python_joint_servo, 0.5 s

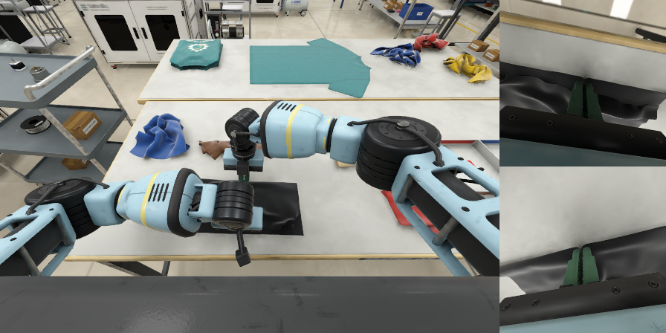R joints 101 2 -101 63 -86 79 64, 506 18 835, -16 1 -99, -5 -100 0, 4. L joints 80 20 -87 117 50 -96 91, 360 26 835, 18 -1 -98, 5 100 0, 4. Torso joints 451. Base. Head 0 52. Camera 161 0 1359, 62 0 -79, 0 -100 0
right.servo_j([1.755, 0.032, -1.759, 1.096, -1.503, 1.379, 1.113])
right.gripper.move(0.004)
left.servo_j([1.397, 0.346, -1.522, 2.049, 0.872, -1.680, 1.589])
left.gripper.move(0.004)
torso.move(0.451)
base.move(0.000, 0.000, 0.000)
head.move(0.000, 0.908)

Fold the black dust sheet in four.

right.servo_j([1.790, 0.049, -1.743, 1.135, -1.486, 1.411, 1.133])
right.gripper.move(0.000)
left.servo_j([1.422, 0.343, -1.487, 2.081, 0.915, -1.726, 1.600])
left.gripper.move(0.000)
head.move(-0.001, 0.907)
